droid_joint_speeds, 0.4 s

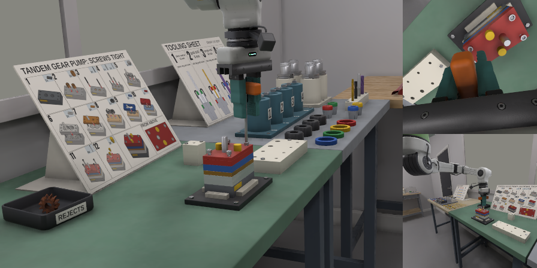R joints -14 95 103 114 -89 -77 -48, 618 -258 996, 0 0 -100, 79 62 0, 21. Torso joints 474. Base. Camera 612 724 1169, 10 -97 -21, -99 -8 -6

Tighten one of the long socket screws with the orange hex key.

[-0.01, 0.02, 0.00, -0.02, -0.03, 0.01, 2.25, 1.00, -0.005, 0.000, 0.000, 0.000]
